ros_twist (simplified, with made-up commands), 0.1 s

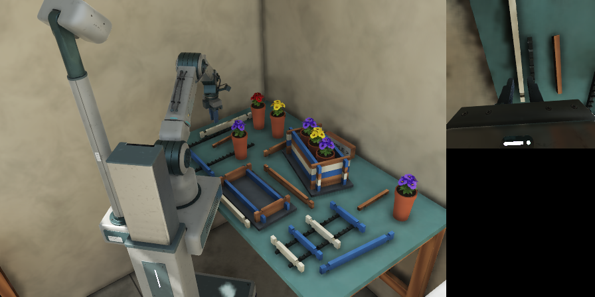R 695 42 857, -1 0 -100, -72 -70 1, 26. Base. Camera -936 -495 1913, 77 24 -59, 24 -97 -9

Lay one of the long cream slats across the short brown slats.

twist: {linear: {x: -0.005, y: 0.006, z: -0.136}, angular: {x: 0.00, y: 0.02, z: 0.09}}
gripper: {position: 0.026}
cmd_vel: {linear: {x: 0.000, y: 0.000}, angular: {z: 0.00}}
